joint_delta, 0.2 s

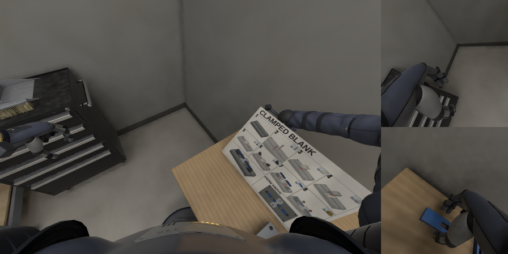R joints 80 55 -122 75 54 -54 106, 549 -494 27, -7 5 -100, 50 -86 -8, 47, tips 15 16 124, 24 78 126, 6 78 125, -10 40 66, -21 39 60. L joints 100 116 -99 132 82 -56 7, 351 430 272, 0 0 -100, -98 18 0, 49, tips 15 -15 124, 24 -78 125, 6 -79 125, -10 -40 66, -21 -39 60. Torso joints 838. Base. Camera 125 -1 680, 59 -1 -80, -1 -100 0

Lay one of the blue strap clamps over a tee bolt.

R491486489483504513510501t500500500i500501500r500500499l500500500 L499499498499499502500501t500500500i500500500m500500500r500500499l500500500 T501 B500500500
